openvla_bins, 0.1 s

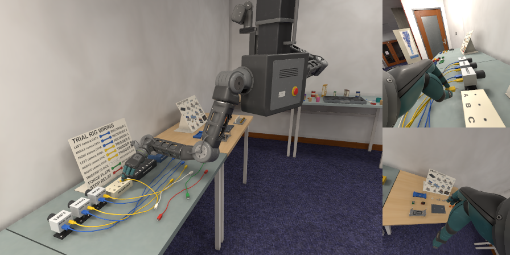R 436 -408 1642, 4 95 30, -60 -22 77, 96, tips 15 -12 123, 21 106 124, 4 106 125, -13 107 122. L -331 252 1153, -41 91 0, 9 4 99, 2, tips 16 -33 125, 17 -56 126, 7 -45 63, -10 -43 55. Base. Camera 681, -4 -95 -30

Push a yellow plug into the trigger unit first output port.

128 128 128 128 128 128 255 128 128 128 128 128 128 128 128 128 128 128 128 126 124 128 123 140 124 0 129 127 127 128 128 128 128 128 128 128 128 128 128 128 128
